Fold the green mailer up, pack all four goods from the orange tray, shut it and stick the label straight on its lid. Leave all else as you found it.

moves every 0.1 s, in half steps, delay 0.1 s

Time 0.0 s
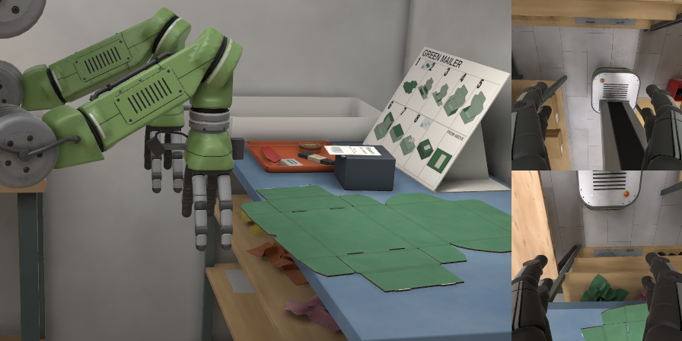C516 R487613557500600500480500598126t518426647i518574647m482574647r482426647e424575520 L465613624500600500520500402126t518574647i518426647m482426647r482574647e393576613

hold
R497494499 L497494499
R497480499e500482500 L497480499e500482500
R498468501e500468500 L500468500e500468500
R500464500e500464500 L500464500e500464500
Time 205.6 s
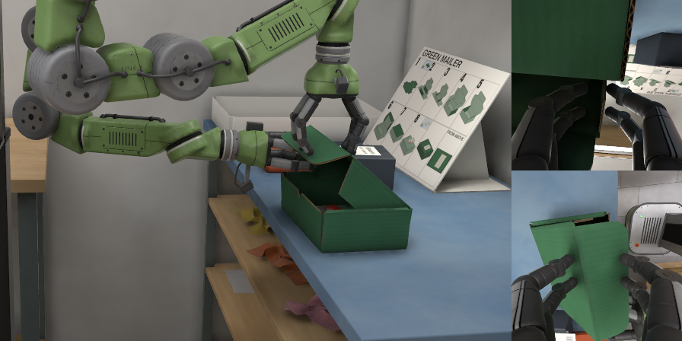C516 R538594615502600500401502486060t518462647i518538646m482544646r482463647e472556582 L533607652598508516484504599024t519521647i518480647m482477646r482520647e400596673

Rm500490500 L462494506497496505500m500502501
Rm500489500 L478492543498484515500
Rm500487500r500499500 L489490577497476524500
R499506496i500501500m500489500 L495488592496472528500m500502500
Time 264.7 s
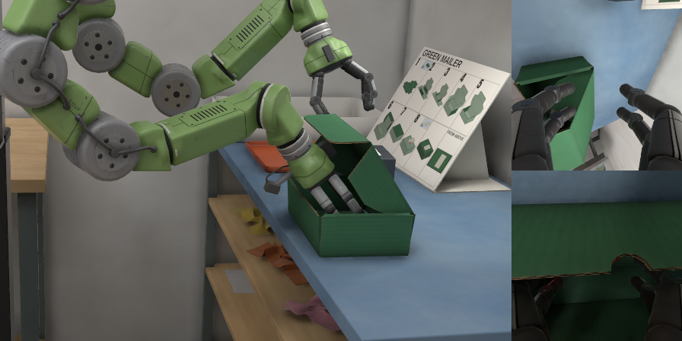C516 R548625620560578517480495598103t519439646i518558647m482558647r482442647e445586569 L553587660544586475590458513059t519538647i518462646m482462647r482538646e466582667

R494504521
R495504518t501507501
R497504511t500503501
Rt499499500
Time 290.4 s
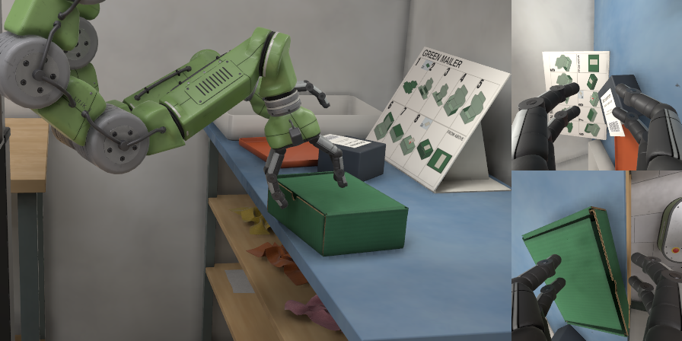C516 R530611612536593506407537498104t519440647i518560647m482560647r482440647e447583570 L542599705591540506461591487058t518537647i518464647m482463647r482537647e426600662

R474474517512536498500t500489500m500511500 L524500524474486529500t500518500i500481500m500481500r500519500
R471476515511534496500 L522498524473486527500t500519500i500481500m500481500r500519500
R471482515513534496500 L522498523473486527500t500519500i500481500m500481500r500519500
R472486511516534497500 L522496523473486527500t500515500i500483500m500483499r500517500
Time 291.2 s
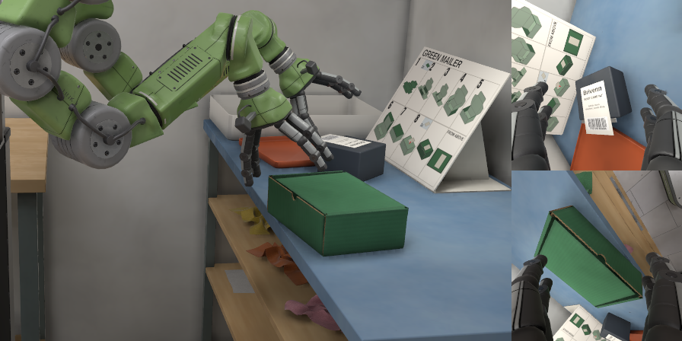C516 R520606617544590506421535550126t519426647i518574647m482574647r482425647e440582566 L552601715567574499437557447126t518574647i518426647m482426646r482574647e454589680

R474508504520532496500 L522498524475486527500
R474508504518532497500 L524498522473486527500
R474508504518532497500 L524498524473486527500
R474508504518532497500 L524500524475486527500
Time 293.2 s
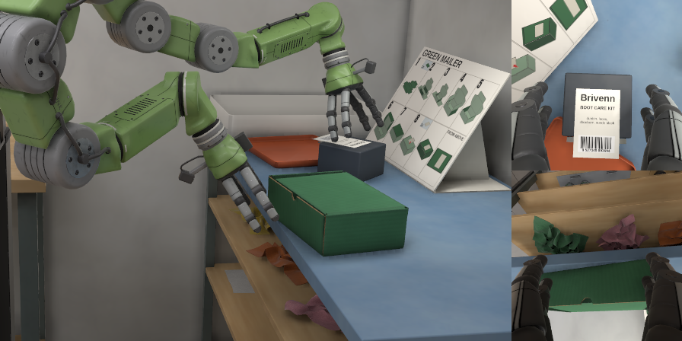C516 R509626622557582506488500599126t519426647i518574647m482574647r482426647e431586555 L567610723534591475439501421126t518574647i518426647m482426646r482574647e482564697

R499500496
hold
hold
hold
R512498498 L494512500500502500500
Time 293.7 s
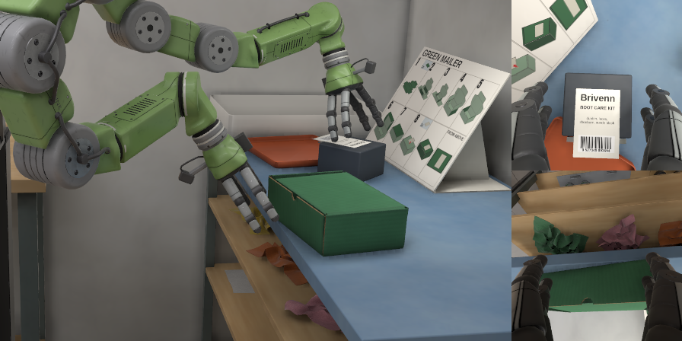C516 R509626622557582506488500599126t519426647i518574647m482574647r482426647e431586554 L567610723534591475439501421126t518574647i518426647m482426646r482574647e482564697

R525498500 L490528503
R532498502 L490532503500502500500
R530498503 L494526502
R528498502 L497522499
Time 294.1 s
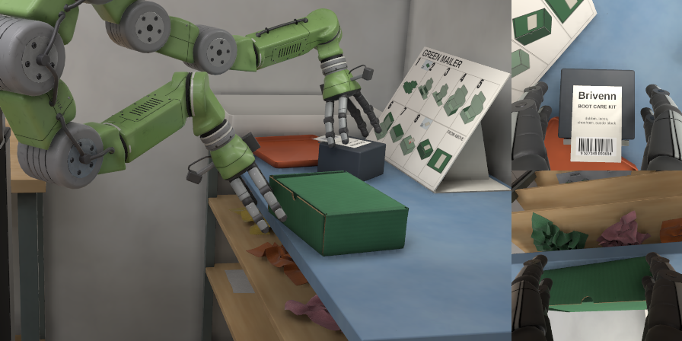C516 R514626623557582506488500599126t519426647i518574647m482574647r482426647e433587558 L566615723533591474438500422126t518574647i518426647m482426646r482574647e481566697

R525498500 L497522497
R525498500 L499522496
R525500500 L499520498
R528498502
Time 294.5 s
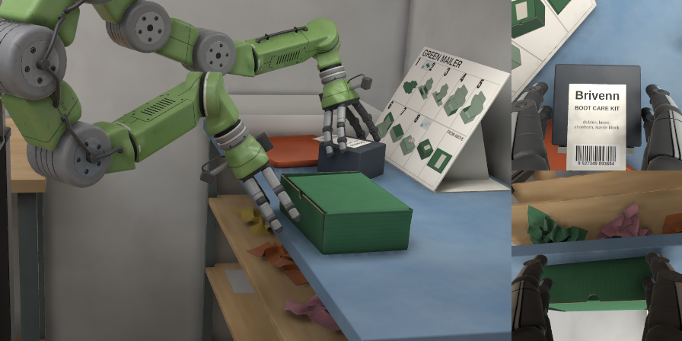C516 R520626623557582506488500599126t519426647i518574647m482574647r482426647e435587562 L566620723533591474438500422126t518574647i518426647m482426646r482574647e481567697

R525498500 L497504499
R521498500 L497500499
R508498500m500499500
R485490498 Lr500498500
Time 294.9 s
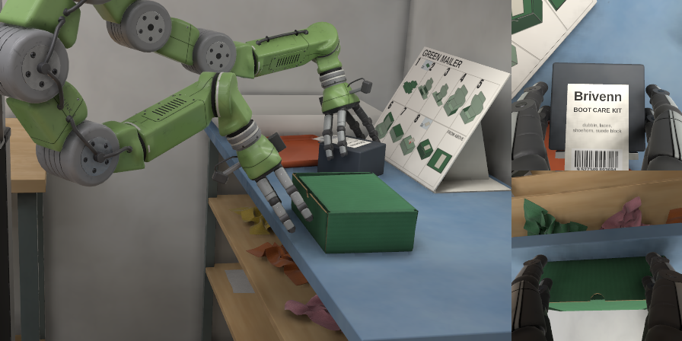C516 R525626624557582507488500599126t519426647i518574647m482574647r482426647e438588564 L566621723533591474438500422126t518574647i518426647m482426646r482575646e480567697

R465484494 Lr500498501
R469488495 Lr500497501
R486496496m500501500
hold
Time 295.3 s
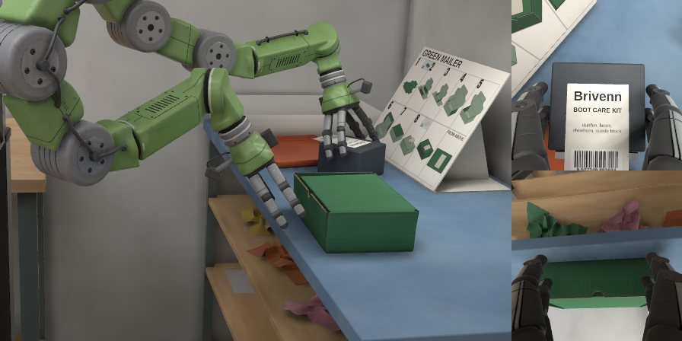C516 R520624623557582506488500599126t519426647i518574647m482573647r482426647e435587561 L566621723533591474438500422126t518574647i518426647m482426646r482575646e480567697

hold
hold
R497498499
R497482490501500502500 Lt500495499i500505499m500506500r500499500
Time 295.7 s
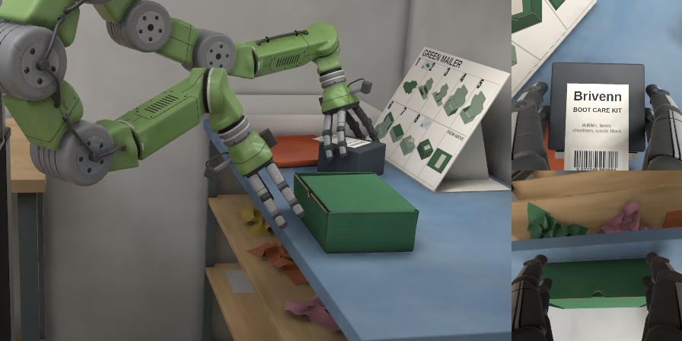C516 R521624623557582506488500599126t519426647i518574647m482574647r482426647e435587561 L566622723533591474438500422126t518574647i518426647m482426646r482574646e480567697

R500454479500496506500
R502432468500494508500
R503426463499494509500 Lt500496500i500505500m500505500
R509430463497496511500 Lt500496500i500506500m500505500
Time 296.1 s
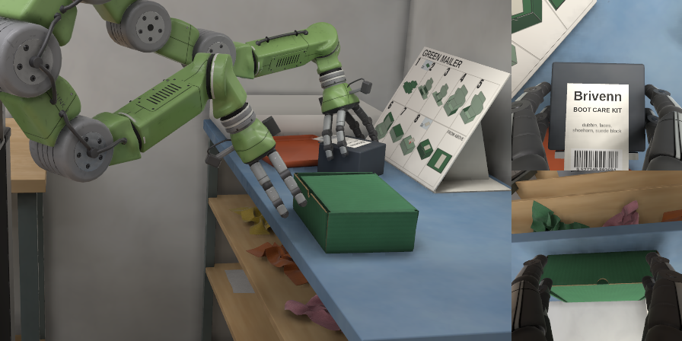C516 R521614619553584508485499599126t519426647i518574647m482574647r482426647e435584562 L566622723533591474438500422121t518569646i518432646m482432647r482574646e480567697

R523438461498498513500 Li500506500m500505500
R542450460497498516500 L500498494500496500500t500500501i500502501m500502501r500496502
R554458458497500518500 L501496483500488500500t500492503i500514503m500514503r500484505
R559462454497500518500 L504496474500480500500t500482504i500528503m500528503r500470506
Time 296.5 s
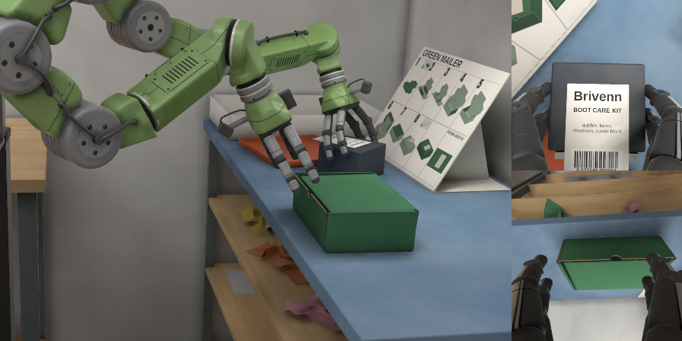C516 R527603611544589508483500599126t519426647i518574647m482574647r482426647e443578567 L566622723534591475440500420118t518568646i518434646m482433646r482573647e480568696

R559464454497500518500 L505496469499476498500t500476503i500538502m500540502r500465505
R561468454497500516500 L505498463499474498500m500542502r500473504
R563474455497500516500e584468520 L506498460499472498500i500538502m500539503r500476504
R568482458497500516500 L508498460500470500500
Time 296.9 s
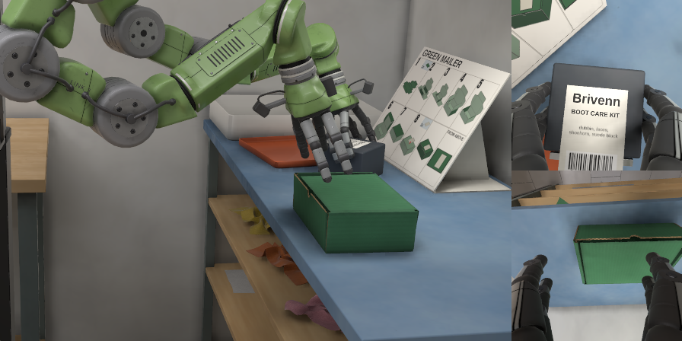C516 R539596604533594506483500599126t519426647i518574647m482574647r482426647e458571572 L567621720537591481453500412114t517566647i518435647m482433646r482564649e477572692

R574494462497502516500 L511498461500470500500e489524472
R577502465498502515500 L511498463499472498500e490522474
R576504470498500515500 L512498465499472498500e492518475
R560500477499500511500 L512498465499472498500i500537502r500469504e494514475
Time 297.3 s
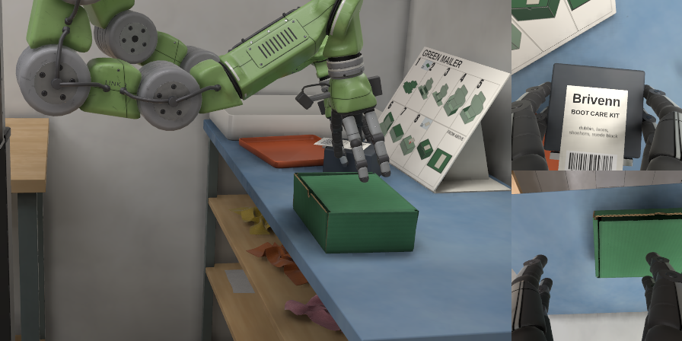C516 R555595596521598504483500599126t519426647i518574647m482574647r482426647e476564574 L568621715540591488471501404114t517566647i518435647m482433646r482564649e475576686

R529502487 L512498465499472498500
L510498465499470498500
R497500497499500498500 L508498466499470498500
L509498468499470498500
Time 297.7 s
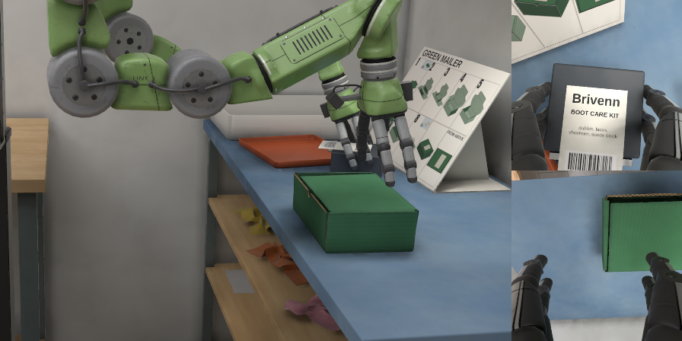C516 R561596594517599503483500599126t519426647i518574647m482574647r482426647e480562574 L569621711542591496489500401114t517565647i518435647m482433646r482564649e473579682

L511498467499470498500
L509498470499476498500
L507498477499486498500
hold
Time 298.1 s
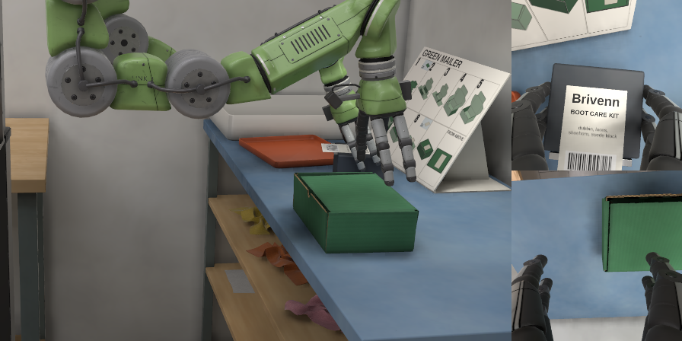C516 R560596594517598503483500599126t519426647i518574647m482574647r482426647e480562574 L570621708542591502504500400114t517565647i518435647m482432645r482563649e473579679

hold
L505498488
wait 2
R500500494
hold
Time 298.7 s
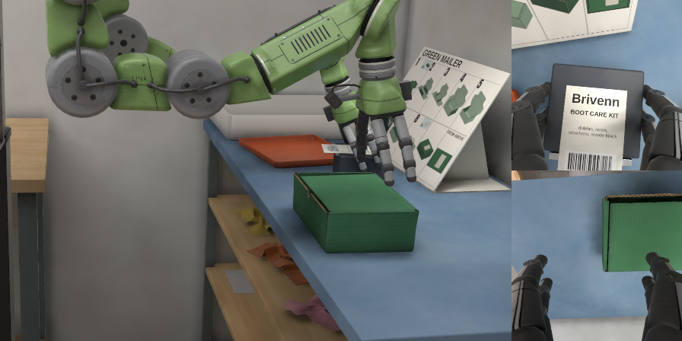C516 R560596594517598503483500599126t519426647i518574647m482574647r482426647e480562574 L570621708542591503505500400114t517565647i518435647m482432646r482563649e473579679

hold
hold
L502498493499506498500t501489502i500519503m500520504r500485503
L499498498499512498500t500499500i500500501m500500501r500500501
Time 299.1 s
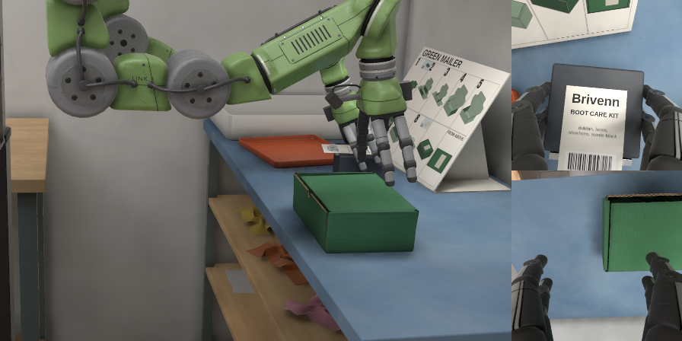C516 R561596594517598503483500599126t519426647i518574647m482574647r482426647e480562574 L570621708542591502505500400114t517565647i518435647m482432646r482563649e473579679

L497498499500510500500t500501500i500499500m500499500r500501500
L497494499500508500500t499502500i500499500m500499500
L497480499t499503500i500500501m500500501r500500501
L498460501t500503500i500500501m500499501
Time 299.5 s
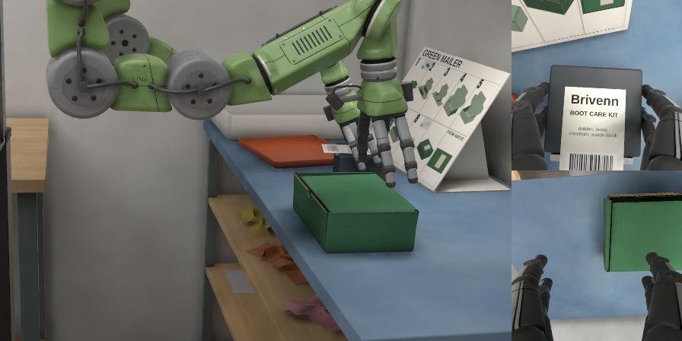C516 R561596593517599503484500599126t519426647i518574647m482574647r482426647e480562574 L570621707542591500500500400120t517567647i518431646m482429645r482566649e473579680

L494438506t500506500i500495501m500495501r500503500
L488430514500498500500t501505500i500495500m500496501r500505499
L473446536500492506500m500498501r500506498
L460472559499488511500m500501501r500505498
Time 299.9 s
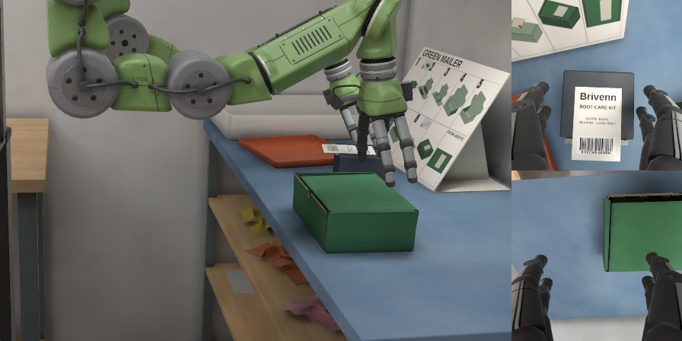C516 R561596594517598503483500599126t519426647i518574647m482574647r482426647e480562574 L569609710542591501501500400126t517573647i518426647m482424646r482570649e474575682

L452490574500486513500t501501499
L450496581500484513500m500501500
L450500581500484513500r500501499
Re503498501 L452502582499484511500e501490537
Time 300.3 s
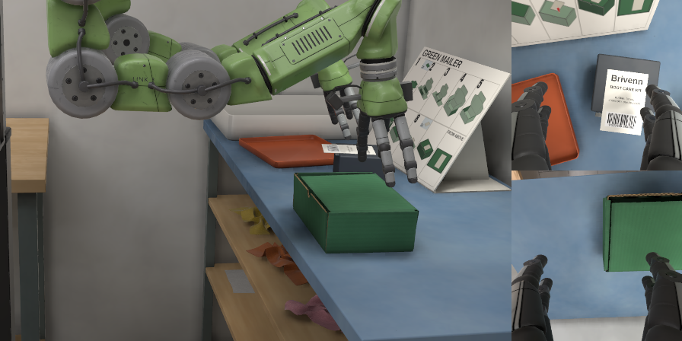C516 R561596594517598503483500599126t519426647i518574647m482574647r482426647e480562574 L559607726534594504511500401126t519574646i518426647m482426647r482574647e473572689

L457510583498488513500e504486541
Re503496501 L461516583498490513500e510482545
L466518586500490513500
L466520586499490511500
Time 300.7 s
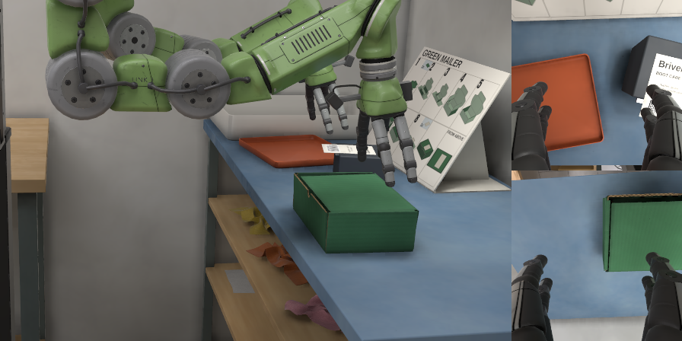C516 R561596594517598503483500599126t519426647i518574647m482574647r482426647e480561574 L550610743525597505519500402126t519574646i518426647m482426647r482574647e474569698

L464518587499492511500
L466522580499492511500
L476534551
L488546516
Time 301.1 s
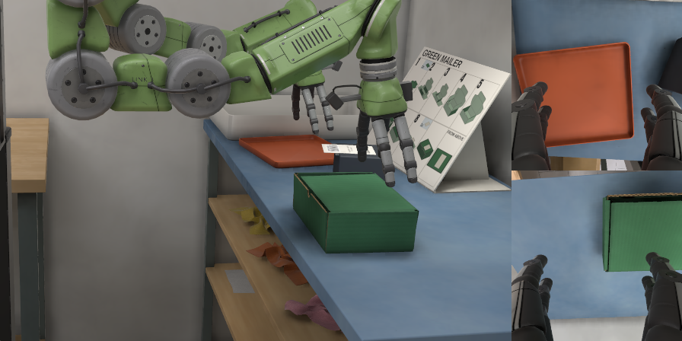C516 R561596594517598503483500599126t519426647i518574647m482574647r482426647e480561574 L543615761517598504525500403126t519574646i518426647m482426647r482574647e475563707

L495556497
L496554495
L496552495
L498544492
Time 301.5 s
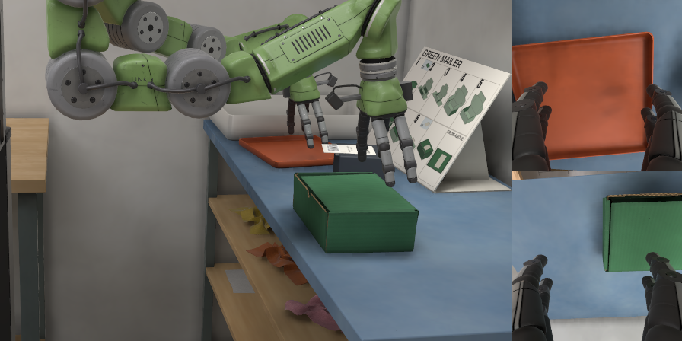C516 R561596594517598503483500599126t519426647i518574647m482574647r482426647e480561574 L542627762517598505526500403126t519574646i518426647m482426647r482574647e474567706

L498526482
L499508471500502500500
L500496466500504500500
L499496465500504500500
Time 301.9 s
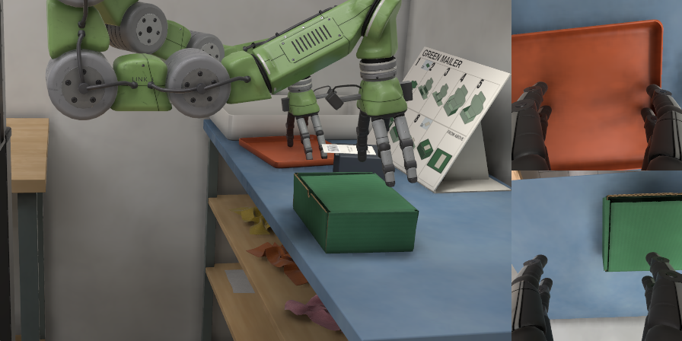C516 R561596594517598503483500599126t519426647i518574647m482574647r482426647e480561574 L542632758517598504525500403126t519574646i518426647m482426647r482574647e473570703

L501498464500504500500
L500498466500504500500
L500498466500504500500
L500498466500504500500
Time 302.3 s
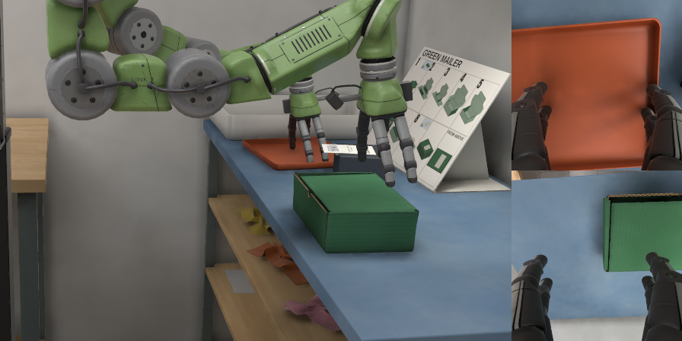C516 R561596594517598503483500599126t519426647i518574647m482574647r482426647e480561574 L543632751517598504522500402126t519574646i518426647m482426647r482574647e472573699

L502498466500504500500
L501494468500504500500
L497474484
L494450502
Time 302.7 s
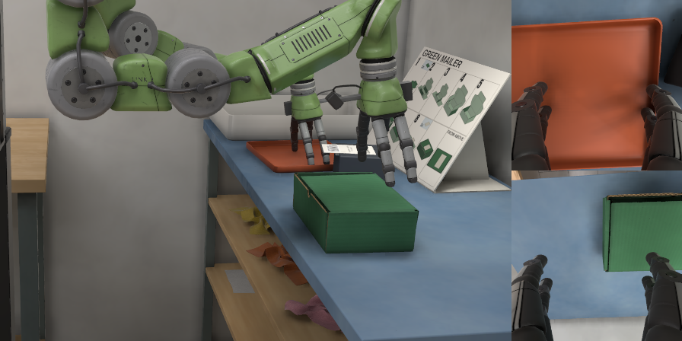C516 R561596594517598503483500599126t519426647i518574647m482574647r482426647e480561574 L543631745517598504519500402126t519574646i518426647m482426647r482574647e471575696

L489440506501500496500
L485440500500500494500
L486440496501500491500
L488444495501500491500
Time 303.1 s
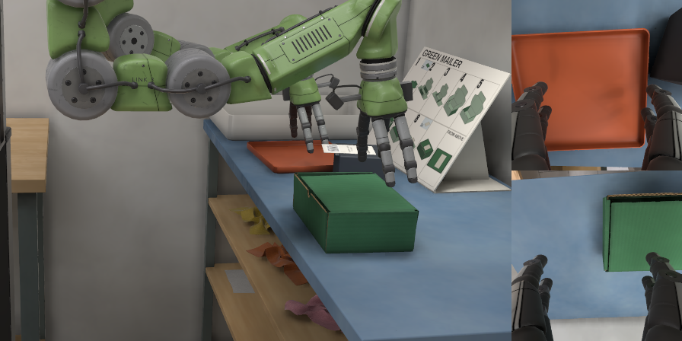C516 R561596594517598503483500599126t519426647i518574647m482574647r482426647e480561574 L542619746521598504519500402126t519574646i518426647m482426647r482574647e469573696

L490464495
L495484497499500498500
hold
hold
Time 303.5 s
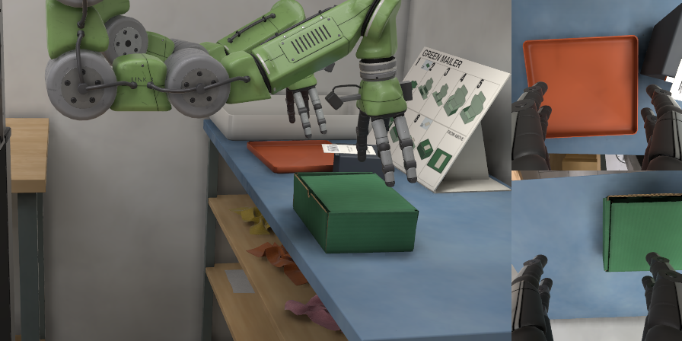C516 R561596594517598503483500599126t519426647i518574647m482574647r482426647e480561574 L540613745524597505519500402126t519574646i518426647m482426647r482574647e467573695

hold
Rt500503500i500497500m500497500r500503500 L498492488509512495500t500496500i500503500m500503500r500497500
Rt500509500i500491500m500491500r500509500 L498486480520522490500t500491500i500509500m500508500r500491500
Rt500512500i500489500m500488500r500512500 L496482474523526486500t500487500i500512500m500512500r500488500
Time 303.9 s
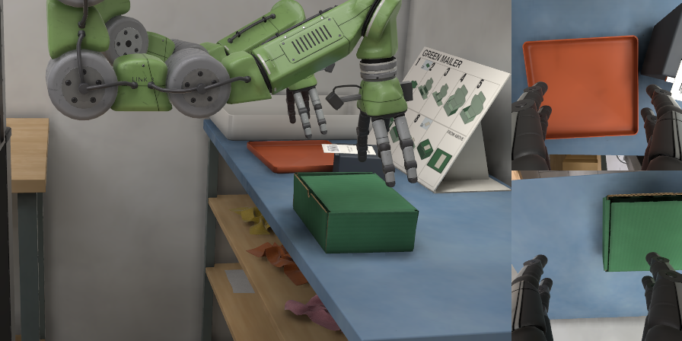C516 R561596594517599503483500599126t519428647i518572647m482572647r482427647e480561574 L541613745526596508514504401126t519572646i518428647m482428647r482572647e465576693

Rt500510499i500490499m500490499r500510499 L497482476523528486500t500489500i500511500m500511500r500489500
Rt500508499i500490499m500490499r500510499 L499482475523528486500t500492500i500510499m500511499r500489499
Rt500506499i500490499m500490499r500510499 L497484478523528486500t500495500i500510500m500511500r500489500
Rt500505500i500488500m500488500r500511500 L497484478523526486500t500496500i500511500m500511500r500488500
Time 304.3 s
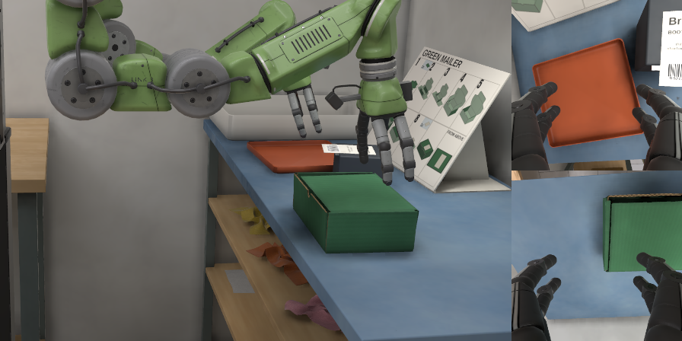C516 R561596594517598503483500599102t519441646i518558647m482558647r482441647e480561574 L541609740538591517496520402100t519558647i518442647m482442647r482558647e459582686

Rt500506500i500488500m500488500r500512500 L497486478523526486500t500495500i500512500m500512500r500487500
Rt500507500i500487500m500487500r500512500 L497486478523528486500t500493500i500511500m500512500r500488500
Rt500508500i500488500m500488500r500512500 L497484478523528486500t500492500i500511500m500512500r500488500
Rt500508500i500488500m500488500r500512500 L497484478522528485500t500491500i500512500m500512500r500488500
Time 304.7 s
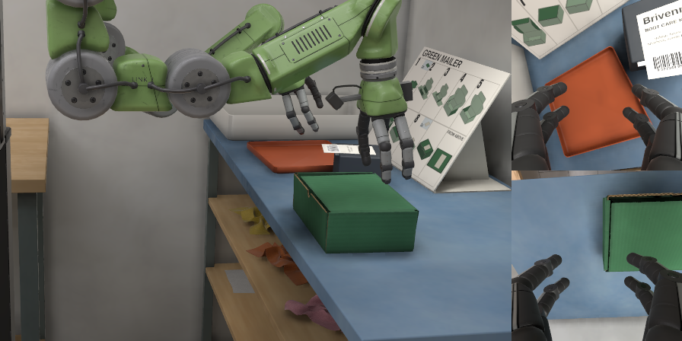C516 R561596594517598503483500599080t519448646i518544646m482544646r482455647e480561574 L541606736550583523479537410081t519552647i518455647m482456647r482543647e452588680

Rt500508500i500488500m500488500r500512500 L497484478522526485500t500491500i500512500m500512500r500488500
Rt500509500i500488500m500488500r500512500 L497486478523526486500t500491500i500512500m500512500r500488500
Rt500509500i500488500m500488500r500512500 L497488476523528486500t500492500i500512500m500512500r500488500
Rt500512500i500488500m500488500r500512500 L494494475523528486500t500489500i500507500m500505500r500495500
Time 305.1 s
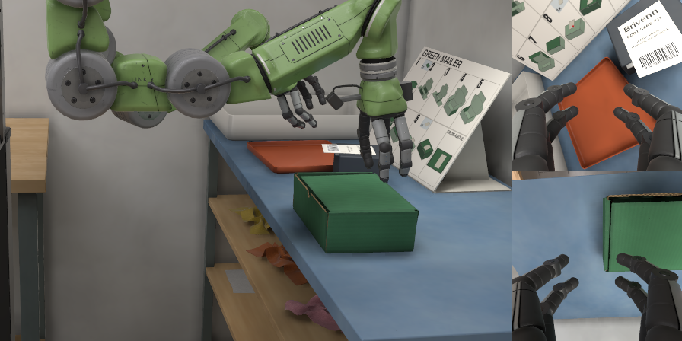C516 R561596594517598503483500599056t519459646i518531647m482531647r482469647e480561574 L541603732563574525468554422056t519541647i518468647m482469647r482530647e445592675

Rt500512500i500495500m500495500r500505500 L491500471523528486500t500488500i500506500m500505500r500495500
Rt500512500i500495500m500495500r500505500 L490502469522528485500t500488500i500504500m500503500
Rt500512500r500503500 L490506469522528485500t500497500i500507499m500506499r500494499
Rt500502500i500494499m500494499r500506499 L490506469523526486500t500488496i500522493m500522493r500479493
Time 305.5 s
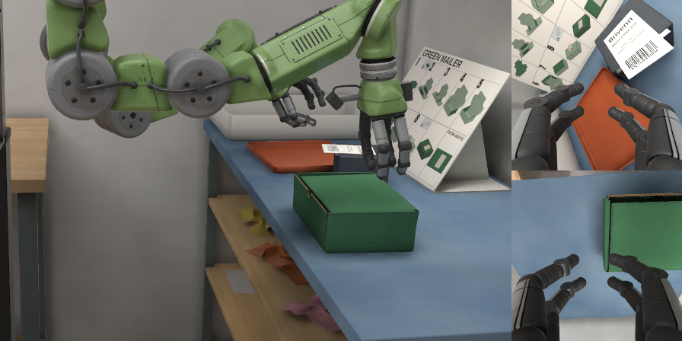C516 R561596594517598503483500599033t519473646i518522647m482522647r482477647e480561574 L540603726574563523460569440035t519527647i518476647m482476647r482524647e436596669

Rt500507497i500485495m500485495r500516495 L490504469525526486500t500496500i500501500m500501500r500499500
Rt500503500i500499500m500500501r500501500 L490504469525528486500t500490498i500509497m500510497r500491497
Rt500508499i500493498m500493498r500507498 L489506470522528485500t500502502i500489503m500489503r500511503
Rt500498502i500508503m500508503r500492503 L490506469522528485500
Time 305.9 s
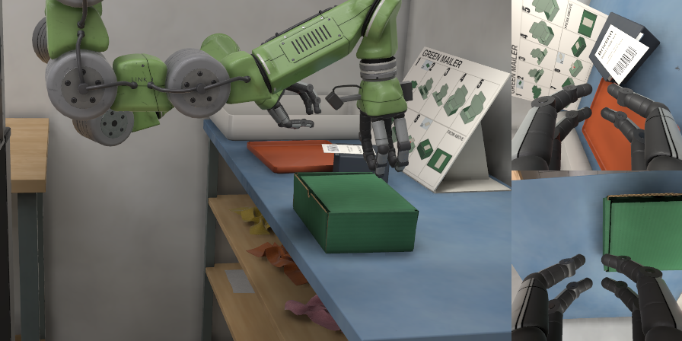C516 R561596594517598503483500599018t519480645i518514645m482514645r482486645e480561574 L539604719584552517457582462018t519520645i518486645m482485644r482514644e429598664

Rt500499501m500505501 L490506469523528486500
Rr500494502 L490504469523528486500m500496501
L490506469523528486500
Ri500501500 L491506471523528486500
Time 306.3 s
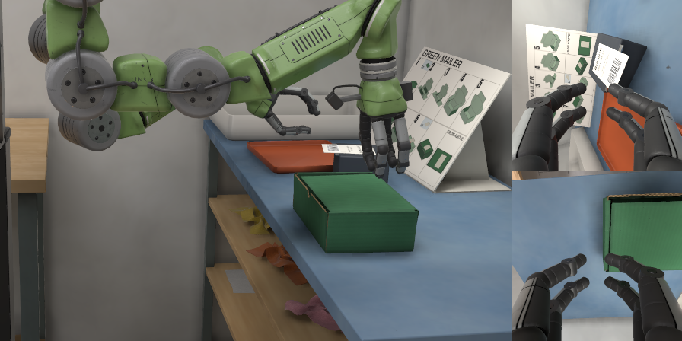C516 R561596594517598503483500599025t519479647i518520647m482520647r482480647e480561574 L537605713591541507460590484029t519523647i518478646m482477646r482523646e424600660

L492504473523526486500
L495500483513516489500
L496498493505506496500
hold
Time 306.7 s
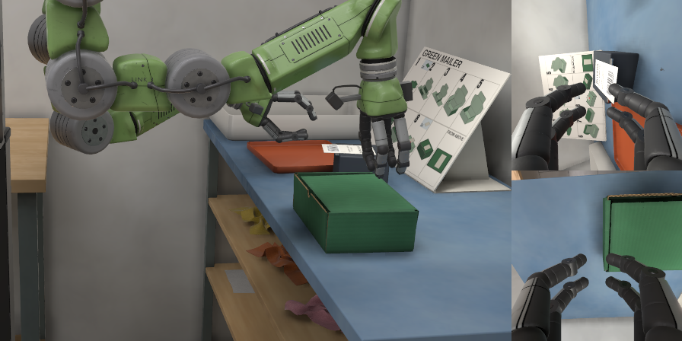C516 R561596594517598503483500599025t519479647i518520647m482520647r482480647e480561574 L536605708594534499466594500029t519523647i518477646m482477646r482523646e422600658

hold
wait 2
R498498501
R496498501
hold
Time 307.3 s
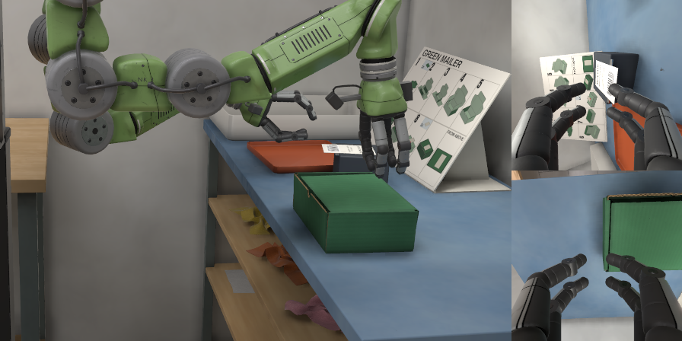C516 R561596594517598503483500599025t519479647i518520647m482520647r482480647e480561574 L536605708594534499466594501029t519523647i518477646m482477646r482523646e422600658

hold
hold
L500516500500500492500
L503534501499502484500
L503546501500500481500
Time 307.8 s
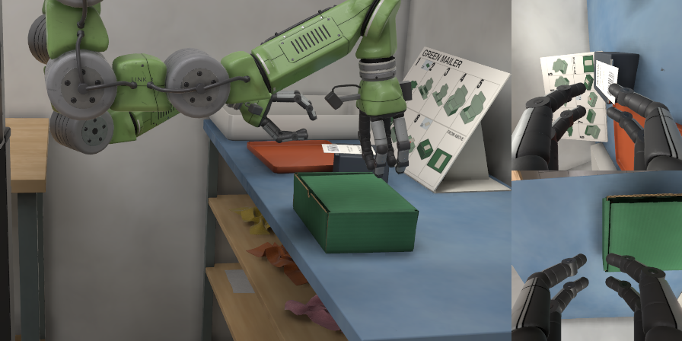C516 R560596594517598503483500599025t519479647i518520647m482520647r482480647e480561574 L537607708595531498469595501029t519523647i518477646m482477647r482523646e421601657

R498498501 L505542503500500481500
L515536502499500484500
L527528500500500487500
L531518499
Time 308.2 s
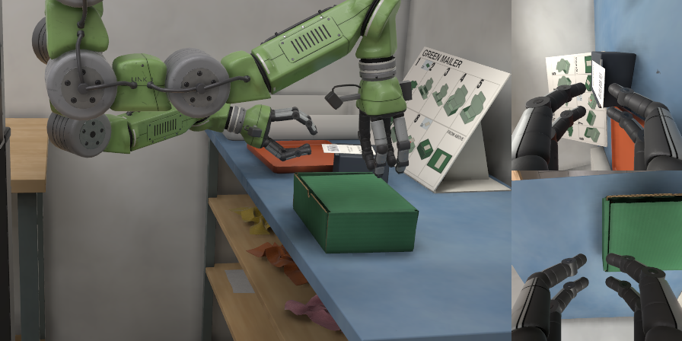C516 R560596594517598503483500599025t519479647i518520647m482520647r482480647e480561574 L540615709598519498481598501030t519523647i518477647m482477647r482523646e422602658

L527510498
L522506497
L522504497
L514500498
